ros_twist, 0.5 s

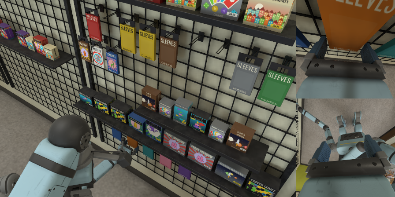R 432 18 1462, 0 0 -100, 0 -100 0, 94. L 609 792 589, 68 68 -29, 71 -71 0, 94. Camera 522 -309 1990, 14 74 -65, 98 -18 0

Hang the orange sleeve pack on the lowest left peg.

right_twist: {linear: {x: 0.000, y: 0.000, z: 0.000}, angular: {x: 0.00, y: 0.00, z: 0.00}}
right_gripper: {position: 0.094}
left_twist: {linear: {x: -0.052, y: -0.055, z: 0.010}, angular: {x: 0.00, y: 0.00, z: 0.00}}
left_gripper: {position: 0.094}
